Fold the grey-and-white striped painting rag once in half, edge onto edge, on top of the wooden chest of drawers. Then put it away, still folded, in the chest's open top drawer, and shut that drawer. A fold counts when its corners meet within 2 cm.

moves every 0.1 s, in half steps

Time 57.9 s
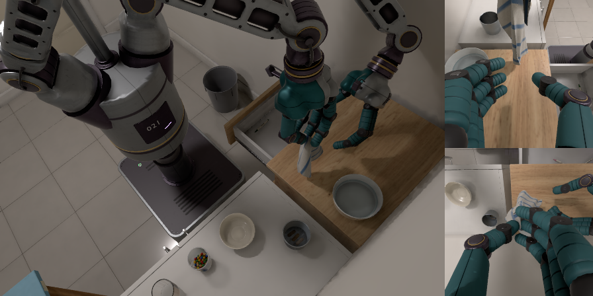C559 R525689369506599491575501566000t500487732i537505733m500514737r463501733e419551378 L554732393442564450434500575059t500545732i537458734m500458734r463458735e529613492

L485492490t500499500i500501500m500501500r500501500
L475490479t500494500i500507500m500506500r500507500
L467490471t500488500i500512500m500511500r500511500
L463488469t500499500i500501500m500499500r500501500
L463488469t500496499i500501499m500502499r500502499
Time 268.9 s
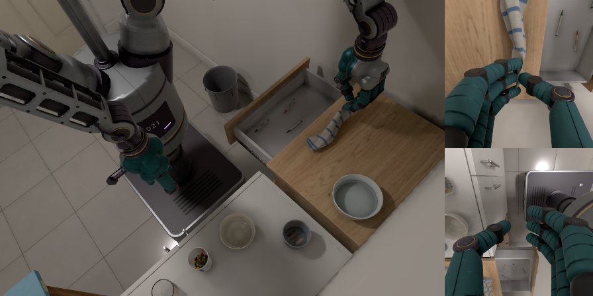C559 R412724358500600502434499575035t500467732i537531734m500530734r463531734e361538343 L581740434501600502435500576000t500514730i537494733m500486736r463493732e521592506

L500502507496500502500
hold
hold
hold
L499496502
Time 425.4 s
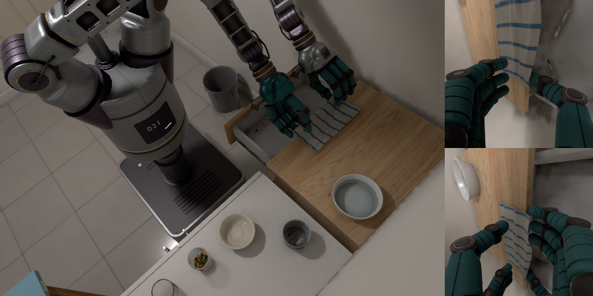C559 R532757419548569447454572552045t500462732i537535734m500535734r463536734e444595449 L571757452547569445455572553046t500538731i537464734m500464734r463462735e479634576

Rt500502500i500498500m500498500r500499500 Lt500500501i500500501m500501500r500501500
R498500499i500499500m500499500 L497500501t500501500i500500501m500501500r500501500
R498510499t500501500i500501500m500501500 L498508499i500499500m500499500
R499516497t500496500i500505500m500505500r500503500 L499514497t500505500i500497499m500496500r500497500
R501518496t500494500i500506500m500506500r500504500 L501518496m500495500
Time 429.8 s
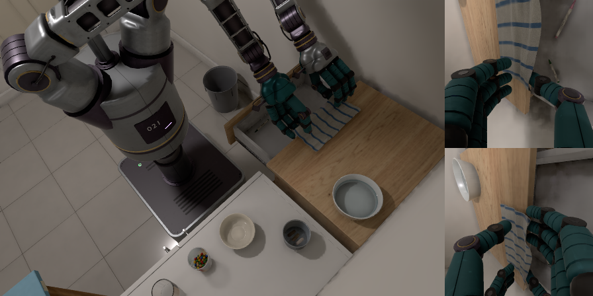C559 R533757418548570447454572552032t500468732i537528734m500529734r463530734e445595449 L572757451547570446455572553033t500533732i537472735m500472735r463470735e480634575

R490502508t500505500i500495500m500495500r500496500 L491502506t500494500i500505500m500505500r500506500e497508505
R491502506t500505500i500495500m500495500r500496500 L491502506t500494500i500505500m500505500r500506500
R491500506t500505500i500496500m500496500r500496500 L493500507t500494500i500505500m500505500r500506500
R493500507i500495500m500495500 L493500507
R494500506t500505500i500495500m500495500r500496500 L493500507t500494500i500505500m500505500r500506500
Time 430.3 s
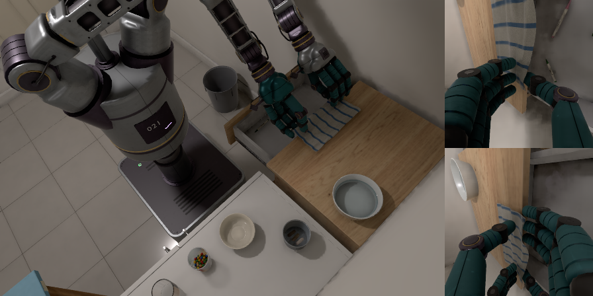C559 R531758420548569447454572552014t500478732i537520734m500520734r463521734e444596450 L571758453547569445455572553012t500523732i537481735m500481735r463481735e478636576

R495498504t500505500i500495500m500495500r500496500 L492498504t500494500i500505500m500505500r500506500
R493496503t500505500i500495500m500495500r500496500 Lt500494500i500505500m500505500r500506500
Rt500505500i500495500m500495500r500496500 L497496501t500494500i500505500m500505500r500506500
Rt500505500i500495500m500495500r500496500 L497496501t500494500i500505500m500505500r500506500
Rt500505500i500495500m500495500r500496500 Lt500494500i500505500m500506500r500506500
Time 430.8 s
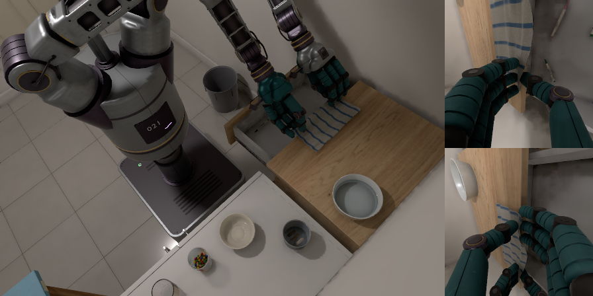C559 R531759421548569447454572552001t500484732i537512735m500513735r463515734e444596451 L570759453547569445455572553000t500515733i537489735m500487736r463490735e477636577

Rt500505500i500495500m500494500r500496500 Lt500493499i500505500m500507499r500506499
Rt500506499i500495500m500493499r500496500 L497496501t500497499i500501500m500503499r500502500
Rt500501499i500495500m500498499r500496500 Lt500491496i500503498m500507497r500504498
Rr500496500 Lt500486494i500505498m500510496r500505498
Rr500496500 Lt500483492i500507497m500512495r500507497
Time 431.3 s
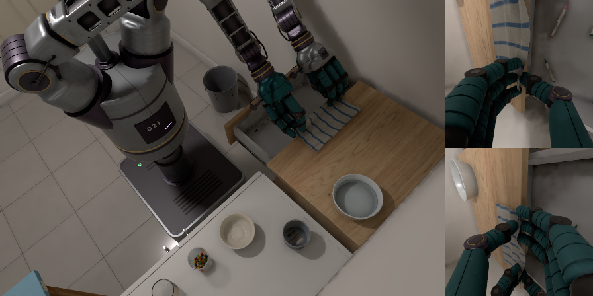C559 R531759421548569447454572552001t500484733i537505735m500513736r463509734e444596451 L570759453547569445455572553000t500514733i537495733m500486736r463497733e477636577

Rt500502499r500495500
Rt500504498i500499499m500496498r500500499
Rt500509496i500496498m500493497r500498498
Rt500514494i500494497m500491496r500497497
Rt500515494i500494498m500490496r500496498
hold
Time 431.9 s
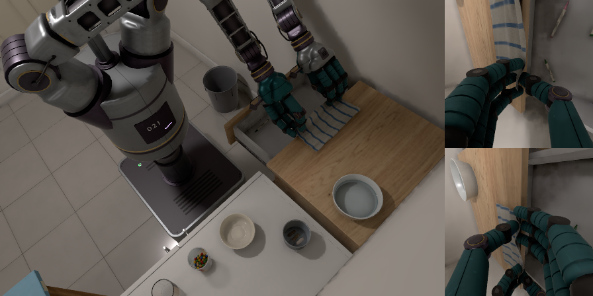C559 R531759421548569447454572552000t500486732i537500732m500514735r463505732e444596451 L570759453547569445455572553000t500512732i537498732m500485736r463500732e477636577

hold
hold
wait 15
R498484499 L496480502
R498470499 L495466504
R497458498 L493456503
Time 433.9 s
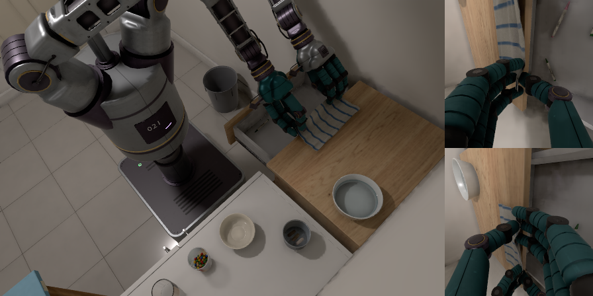C559 R531757420548569447454572552000t500487731i537498732m500515736r463505732e444594450 L570757454547569445455572552000t500512732i537498732m500485736r463500732e476632577

R494456498502500501500 L492454502502500501500
R492456497503500502500 L490454501503500502500e510440488
R489454498504502505500 L491454499505500503500e513436484
R487454498504502505500 L489454498505500503500e512434482
R487454498505502503500 L487454498504500505500e514424475
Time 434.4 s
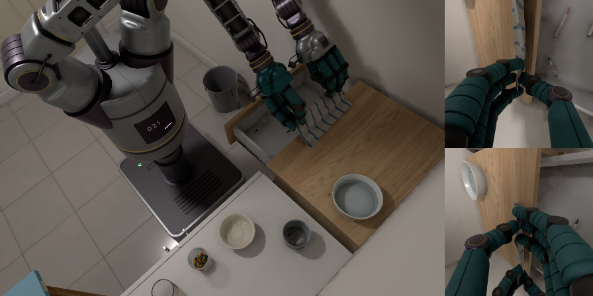C559 R529744420547572449452569554000t500487731i537498732m500515736r463504732e440582445 L568744454546572448453569554000t500512732i537498732m500485736r463500732e477617575

R484456499504500505500 L484454499506502506500e516414468
R483454501506500506500 L484454502508502505500e516406461
R479458503507502507500 L481458504507502507500e516400453
R477462506509502508500 L477462506507500507500e515398448
R473468511509502508500 L475468512509500508500e514400442
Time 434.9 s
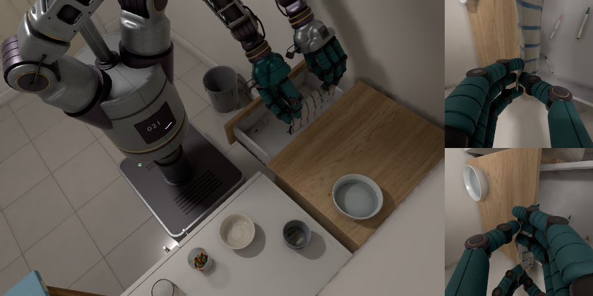C559 R525734421543578454448563558000t500487731i537498732m500515736r463505732e435569436 L563734455542577452449563558000t500512732i537498732m500485736r463500732e479593566

R473478511507502507500 L475478512509502508500e513412439
R483488508504500505500 L485488509506502506500
L493494503503500502500
hold
R497498501500502500500
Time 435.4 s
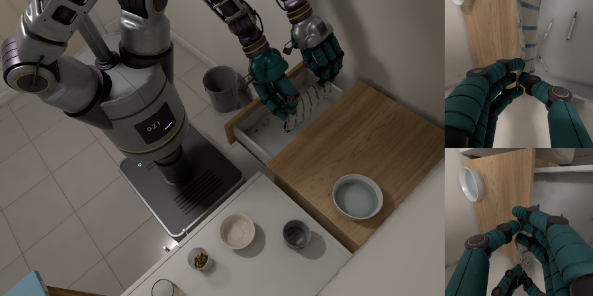C559 R521731423540581457446559560000t500488731i537498732m500515736r463505732e434566432 L560731457539581456447559561000t500512732i537498732m500485736r463500732e480581559

R496496499 L497496501
hold
hold
hold
hold
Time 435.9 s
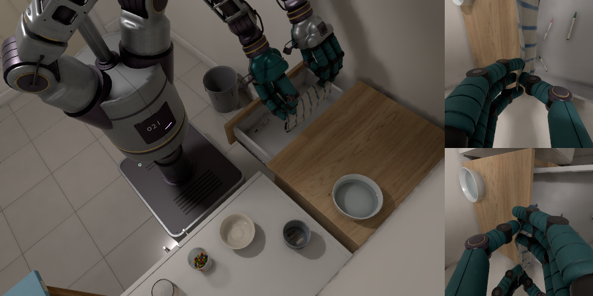C559 R521731423539581457446559561000t500488731i537498732m500515736r463505732e434566432 L560731457538581456447558561000t500512732i537498732m500485736r463500732e480581558

hold
hold
hold
hold
hold
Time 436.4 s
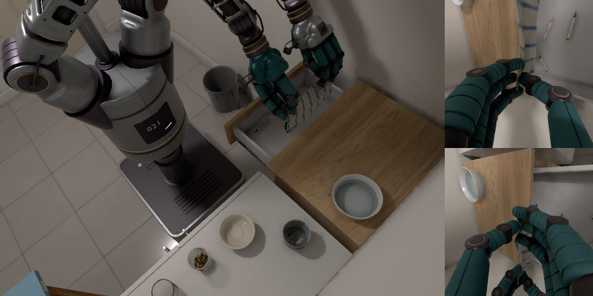C559 R521731423539581457446559561000t500488731i537498732m500515736r463505732e434566432 L560731457538581456447558561000t500512732i537498732m500485736r463500732e480581558

hold
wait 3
R496500499 L497500501
R496514499 L497514501
R497532501502500501500 L496530502502500501500
R497548501 L496546502
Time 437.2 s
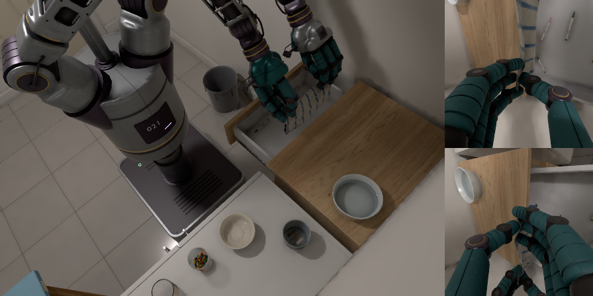C559 R521737423539582457446558561000t500488731i537498732m500515736r463505732e435568433 L560736457538582456446558562000t500512732i537498732m500485736r463500732e482585560

R497556501502500501500 L497556501e520574525
R496560502 L494560501502500501500e518580524
R496560502503500499500 L494558501
R494562501504500501500 L494558501502500501500
R497560501 L494556501503500502500
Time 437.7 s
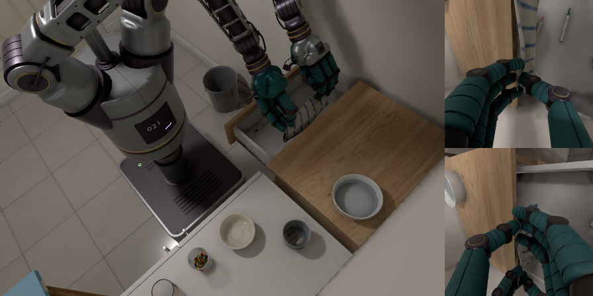C559 R521754424537583458446556563000t500488731i537498732m500515736r463505732e442581436 L559754457536583457446556562000t500512732i537498732m500485736r463500732e486604565

R497560501503498502500 L496558499e519562503
R499560502503498502500 L496558502503498502500e517566504
R496554502 L496552502504500501500e516558501
R496548502504500501500 L496544502504500501500e519542493
R495540504508500503500 L493538503507500504500e528522480
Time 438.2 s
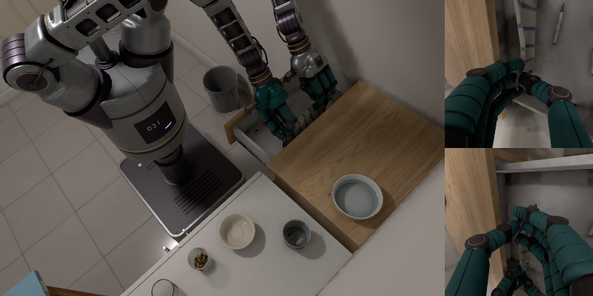C559 R520769424535584460444554563000t500488731i537498732m500515736r463504732e447593438 L559768458535584459445554564000t500512732i537498732m500485736r463500732e490619565

R495536504510498507500 L492534504510500507500e534504470
R493526507510498507500 L491524506509498508500e534490467
R486518510510500507500 L488514511507498507500e527484470
R486510515508500505500 L486510515508500505500e523484472
R486512515508500505500 L486512515510500507500e527482470
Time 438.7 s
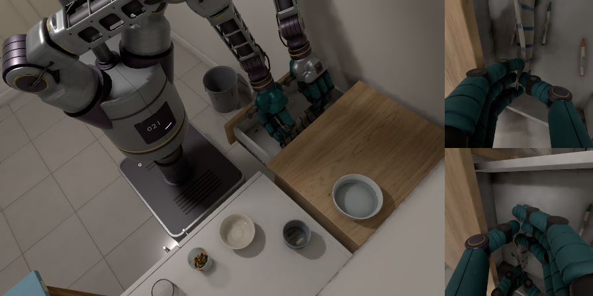C559 R518777427530589467441545567000t500488731i537498732m500516736r463504732e450597431 L556776461529589466441545567000t500512732i537498732m500485736r463500732e496618560

R486516515510500507500 L487514513509500508500e530480465
R488516514510500507500 L488514511509500508500e531478460
R485516512509500508500 L484516513511500509500e531482460
R484514513510498507500 L484514513511500509500e531482460
R486514515512500508500 L486512515512500508500e531482460
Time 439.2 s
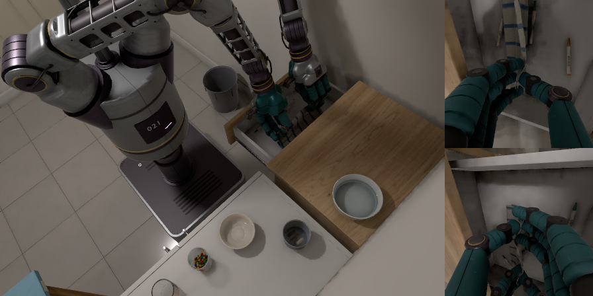C559 R514782431524594475438535570000t500488731i537498732m500516736r463504732e452600424 L553782465523594474438535571000t500512732i537498732m500485736r463500732e502614552

R481520514511500509500 L483518515511500509500
R484518513511500509500 L486518515511500509500
R485518516512500508500 L485516516511500509500
R486518515512500508500 L484516513511500509500
R485516512511500509500 L484516513511500509500
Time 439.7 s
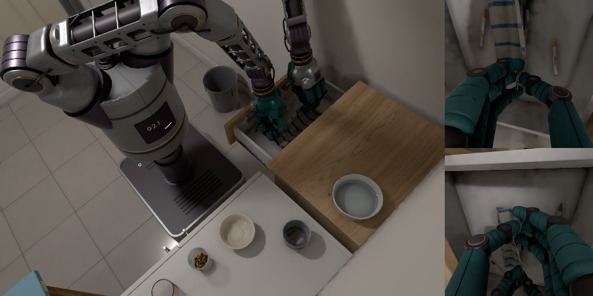C559 R510788436515597483436523573000t500488731i537498732m500516736r463504732e454606414 L549788469515597482436523573000t500512732i537498732m500485736r463500732e509611543

R484516513512500508500 L485516512513500509500e527502458
R485516512512500508500 L485514512513502509500e524504463
R485514512510500507500 L487510513511500509500
R489508510508500505500 L489506510507500507500
R491508511508500505500 L489508510508500505500
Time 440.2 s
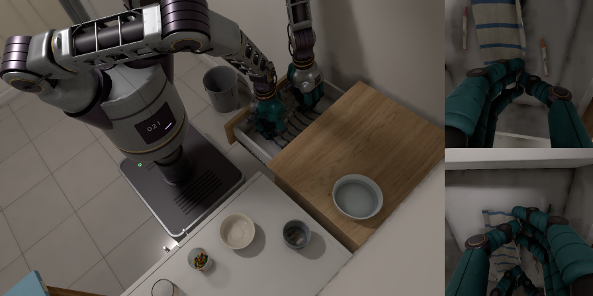C559 R507792439509599491434513574000t500488731i537498732m500516736r463504732e456612404 L546792472508599490435513575000t500512732i537498732m500484736r463500732e514611535

R493508507508500505500 L489508510508500505500
R494504506
R494500501502500501500
L497496501
hold
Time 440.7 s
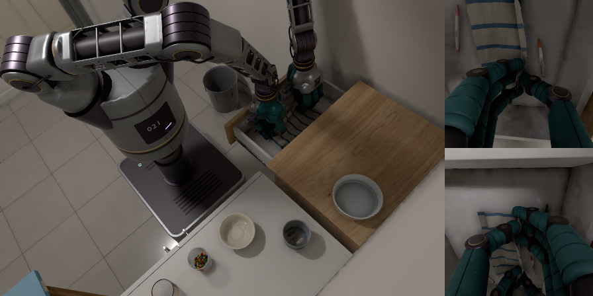C559 R506794441506600494434508575000t500488731i537498732m500516736r463504732e456615399 L545793473506600493435509575000t500512732i537498732m500484736r463500732e515611532

hold
hold
hold
L498498503
hold
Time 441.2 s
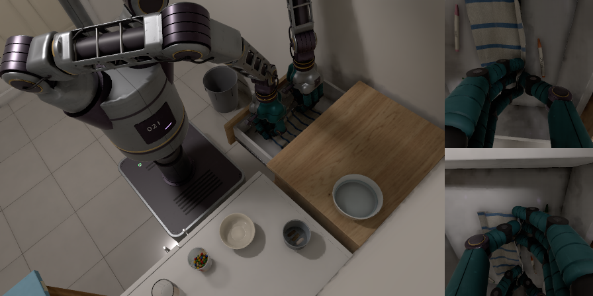C559 R506794440506600495434508575000t500488731i537498732m500516736r463504732e456615399 L545793474506600494435508575000t500512732i537498732m500484736r463500732e515611532

hold
hold
R499496497502500501500t500509495i500503500m500489496r500501500 L498494499502500501500t500488494i500499500m500512495r500498500
R499494497503500502500t500504498i500507502m500491497r500503502 L499494497505500503500t500493496i500496501m500510496r500495501
R501492496505500503500t500494500i500517502m500500498r500512502 L501492496507500504500t500504499i500487502m500501497r500485502
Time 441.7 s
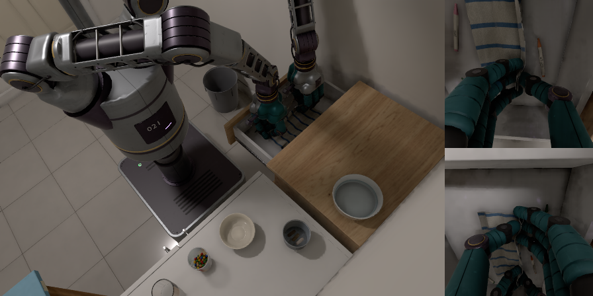C559 R506794440505600496434507575000t500488731i537500732m500516736r463505732e456616397 L545793474504600495434507575000t500512732i537497732m500484736r463499732e516611531

R502492494507500504500t500496501i500513503m500497499r500508503 L501490496506500506500t500503500i500492502m500504498r500490502
R502490494506500506500t500491501i500514502m500503499r500511502 L501488496506500506500t500508501i500489502m500498499r500488502
R501490496506500506500t500486501i500513501m500510499r500512501 L501488496507500504500t500514500i500488501m500491499r500487501
R500490500t500484500i500516500m500515499r500516500 L499490497t500520500i500484500m500484499r500483500
R498490499t500482500i500518500m500517500r500518500 L498492499t500519500i500482500m500482500r500482500
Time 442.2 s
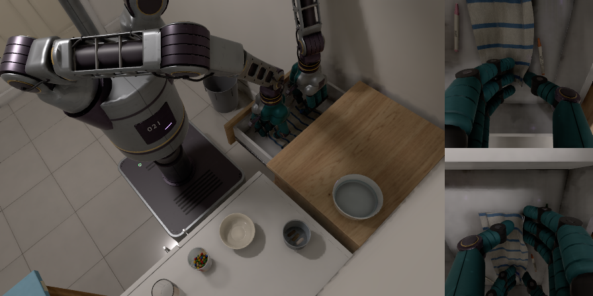C559 R507792439500600500434500575025t500472732i537525734m500526734r463525735e455619389 L546791473500600500434500575025t500528732i537476734m500475734r463476734e518610527

R499490502t500486500i500515500m500514501r500514500 L497490501t500515500i500484500m500485500r500484500
R499488502i500509500 L497488501t500508500m500491500
R497482501m500504500 L498482499m500496500
R498472499 L498472499
R498462499 L498460499
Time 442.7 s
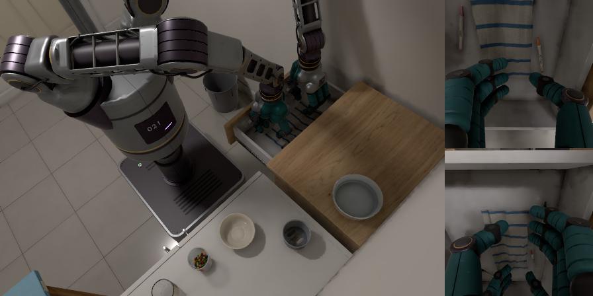C559 R507788439501600500434500575048t500461732i537536735m500537735r463536735e454615388 L546787473501600500434500575047t500539732i537463734m500463734r463463734e517607527

R499452497t500501500i500499500m500499500r500499500 L499454497t500499500i500501500m500501500r500501500
R501448496 L501450496t500497499m500500501e489474505
R501452496i500499500m500499500 L501452498t500498500i500502500m500501500e488476507
R499462497t500504499i500498499m500498499r500498499 L501460498t500498500i500501500e491482506
R499470497t500501500i500499500m500499500r500499500 L499472497t500494498i500503499m500503499r500503499
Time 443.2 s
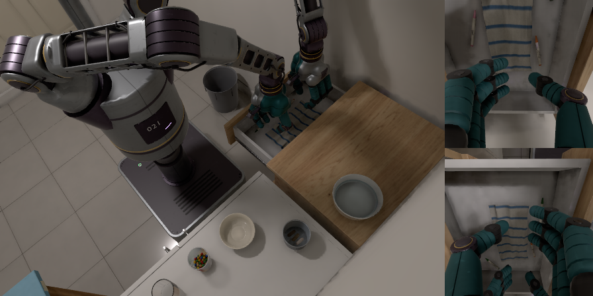C559 R508777438501600500434501575046t500462732i537536734m500536734r463535735e452606386 L547776472501600500434501575045t500537732i537465734m500464734r463464734e514597528

R498484499 L498486499t500499500i500501500m500501500r500500501
L496494499t500496499i500502500m500502500r500502500
R497498501 L497496501t500503502i500499501m500500501r500500501
Lt500503501
hold
hold
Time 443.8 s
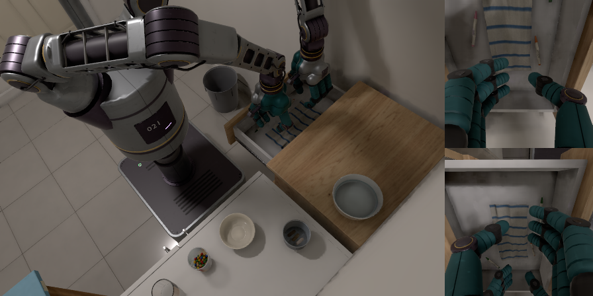C559 R508775438501600500434500575044t500462732i537535734m500535735r463535735e452606385 L547774472500600500434500575043t500537732i537465735m500465735r463465735e513596528

R498472499t500505500i500495500m500495500r500494500 L498474499t500495500i500505500m500506500r500506500
R498444499 L498448499t500495500
R498414499t500505500i500495500m500495500r500494500 L498422499t500495500i500505500m500506500r500506500
R497402498t500501500i500499500m500499500r500499500 L496412499t500499500i500501500m500501500r500501500
R494394494t500505498i500497499m500497499r500497499 L496406502t500495498i500503499m500503499r500503499
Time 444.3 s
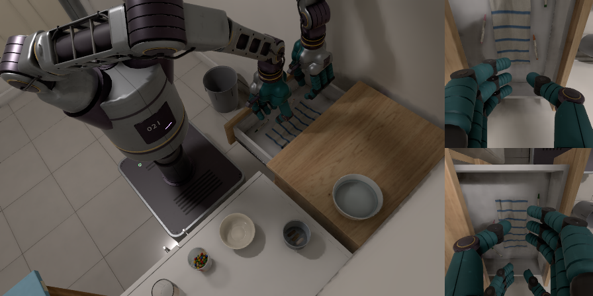C559 R508756438502600500434501575034t500467732i537530734m500530735r463529735e447594382 L547758472501600500434501575033t500533732i537470735m500471735r463471735e508584528

R487396487t500502500i500499500m500499500r500499500 L491410506499498502500t500495500i500505500m500504500r500504500
R473412475t500506498i500497499m500497499r500496499 L484432513496488502500m500505500r500505500
R459434461t500509498i500496499m500495499r500495499e465460455 L473460523494476501500i500504500m500504500r500504500
R445456449t500500501i500499500m500499500r500501500 L465484532493468500500t500496501i500505500m500505500r500505500
R437468439t500500501r500501500 L458496535491464499500t500496500i500505500m500505500r500505500
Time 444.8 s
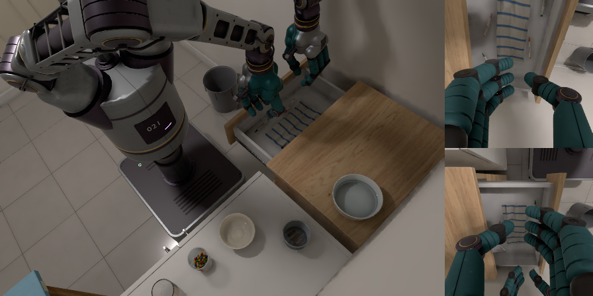C559 R498738428502600500434501575024t500474731i537527734m500526734r463526734e436577372 L541746477502600496421505561021t500527732i537477735m500477735r463477735e496569530

R434472437t500495502m500502501r500503501 L456500538489464498500t500495500i500505500m500505500r500505500
R432472436i500501501 L455502540489464498500t500495500i500505500m500505500r500505500
R432472436 L455502540491464499500t500495500i500505500m500505500r500505500
R434472437 L456502538492466497500t500495500i500505500m500505500r500505500e477486513
R434472437 L457502536492466497500t500495500i500505500m500505500r500505500e478484507
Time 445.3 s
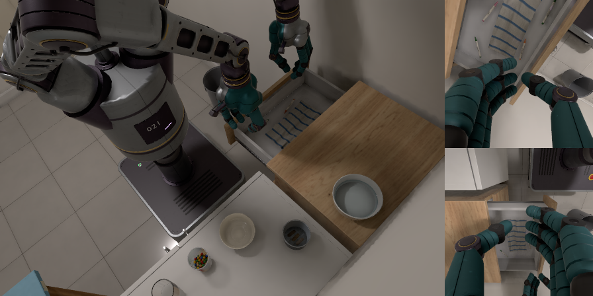C559 R481731411503600501434501575029t500470732i537528735m500528734r463527735e421565360 L530747487508599488405511530006t500520732i537484735m500485735r463485735e488561533

R434472437 L454502537491466499500t500495500i500505500m500505500r500505500e483484501
R437474439 L456500534491468499500t500495500i500505500m500505500r500505500e483490508
R441476444 L459502530494470498500t500495500i500505500m500504500r500505500e479502529
R458484463499502504500 L470502521496478499500t500498500i500501500m500501500r500501500e484508532
R481492485 L485500509t500496498i500502499m500503499r500502499e495508516
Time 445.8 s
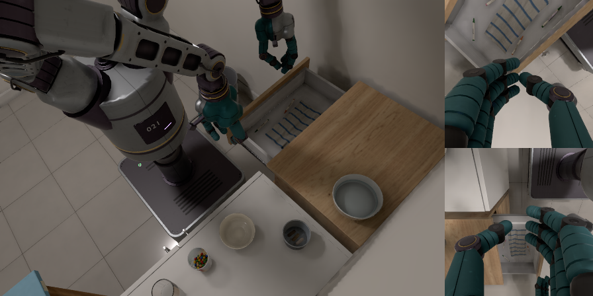C559 R467725397502600501434501575029t500470732i537528735m500528734r463528735e405556350 L521747495513598484401514504000t500515732i537490735m500489735r463490735e481558537

L497498501500498500500t500491496i500504498m500506497r500504498e503506502
R500500500 Lt500487494i500507497m500509496r500507497
L497498498i500506498m500509497
Lm500509497
hold
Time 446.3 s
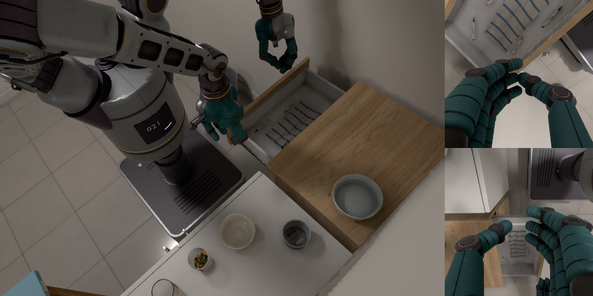C559 R467726397501600501434500575029t500470732i537528735m500528734r463528735e406557350 L521748495513598485401514504000t500511731i537497732m500488735r463497732e481558537

hold
hold
R497498501
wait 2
L493498503500498500500
L484504513494486501500
